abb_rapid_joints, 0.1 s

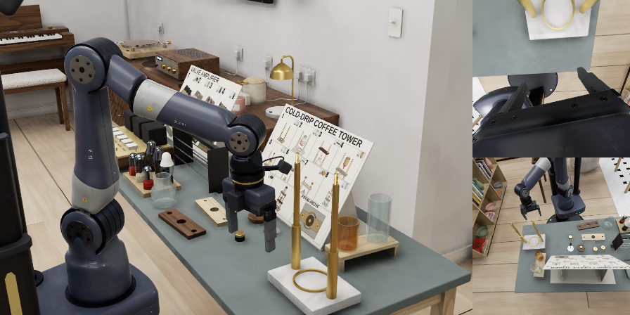R joints 60 12 94 2 72 -60, 251 -316 172, 5 0 -100, -2 -100 0, 102. Torso joints 363. Base. Camera -497 -1098 762, 63 69 -36, 73 -68 -2
MoveAbsJ [60.3,12.5,94.1,2.5,72.0,-60.0], vmax, fine, tool0;
g_MoveTo 102.1;
Set_torso [362.9];
Set_base [0.0,0.0,0.0];

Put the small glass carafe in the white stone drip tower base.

MoveAbsJ [54.4,7.5,99.8,4.8,69.3,-54.1], vmax, fine, tool0;
g_MoveTo 100.6;
Set_base [0.1,0.0,0.0];
